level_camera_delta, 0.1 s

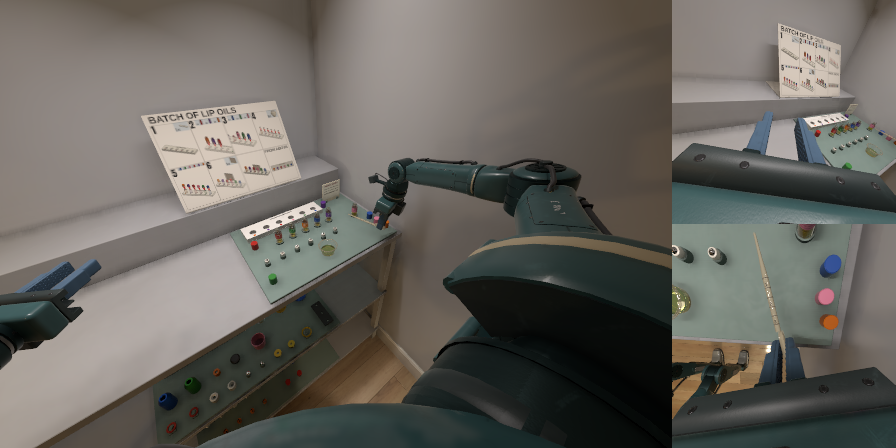R 153 466 597, -14 98 11, 60 0 80, 7. L -436 291 251, -13 14 98, 99 0 13, 32. Base. Head -37 38. Camera 536, 0 61 79, 100 0 0

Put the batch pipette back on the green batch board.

R500531500499501500499 L500500500 E501500
